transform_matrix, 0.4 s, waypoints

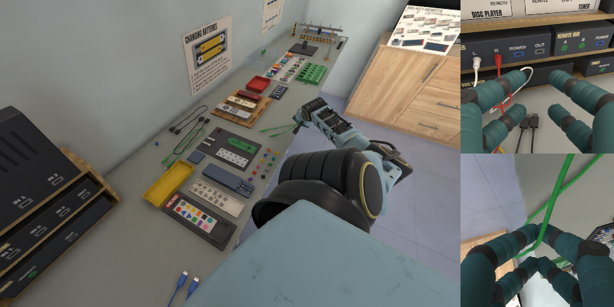R 230 -826 872, 24 -64 -73, 96 4 28, 0, tips 18 -5 132, 19 6 133, -19 5 132, -19 -5 132. L 365 423 1009, 94 -17 -31, -18 -98 0, 20, tips 19 18 131, 19 -18 131, -19 -18 131, -19 19 131. Base. Head -54 49. Camera 96 -64 1428, 38 -54 -75, -81 -58 0
right matrix: 0.153 0.959 0.239 0.230 0.764 0.039 -0.645 -0.826 -0.627 0.281 -0.726 0.872; gripper: 0.000; thumb: 0.018 -0.005 0.132; index: 0.019 0.006 0.133; middle: -0.019 0.005 0.132; ring: -0.019 -0.005 0.132
left matrix: 0.305 -0.178 0.935 0.365 -0.059 -0.984 -0.168 0.423 0.950 -0.004 -0.311 1.009; gripper: 0.020; thumb: 0.019 0.018 0.131; index: 0.019 -0.018 0.131; middle: -0.019 -0.018 0.131; ring: -0.019 0.019 0.131
base: 0.000 0.000 0.000
head: -0.949 0.850

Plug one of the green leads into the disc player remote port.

right matrix: -0.068 0.996 0.052 0.275 0.815 0.085 -0.574 -0.819 -0.576 0.003 -0.818 0.935; thumb: 0.018 0.009 0.125; index: 0.019 -0.016 0.121; middle: -0.019 -0.014 0.121; ring: -0.019 0.014 0.121
left matrix: 0.306 -0.178 0.935 0.366 -0.059 -0.984 -0.168 0.423 0.950 -0.004 -0.312 1.009; middle: -0.019 -0.019 0.131
